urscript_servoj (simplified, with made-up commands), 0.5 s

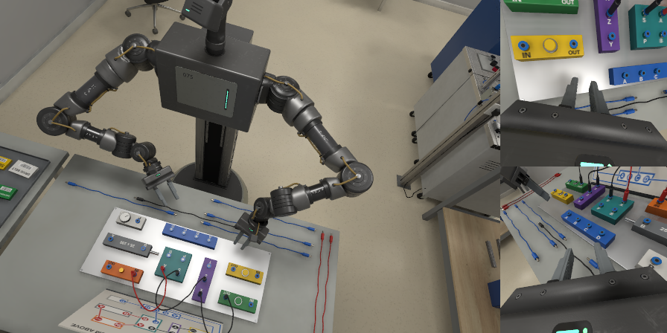R joints 57 39 -110 130 16 -46 -125, 418 -35 915, 52 68 -51, 79 -61 0, 39. L joints 82 55 -106 120 -47 -28 -53, 500 268 897, 39 -24 -89, -32 -94 12, 22. Torso joints 780. Base. Camera 885 224 1986, -56 0 -83, -24 96 16
right: servoj([0.9966, 0.6881, -1.9129, 2.2713, 0.2849, -0.8014, -2.1888])
right: rq_move(166)
left: servoj([1.4341, 0.9522, -1.8450, 2.0949, -0.8124, -0.4825, -0.9225])
left: rq_move(203)
set_torso([0.780])
set_base([0.000, 0.000, 0.0000])

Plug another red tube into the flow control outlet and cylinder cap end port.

right: servoj([0.7212, 0.5641, -1.8918, 2.3114, 0.5316, -0.8671, -2.6119])
left: servoj([1.5595, 1.0916, -1.9101, 1.9561, -1.1207, -0.0929, -0.9175])
left: rq_move(205)
set_base([0.000, 0.000, -0.0002])
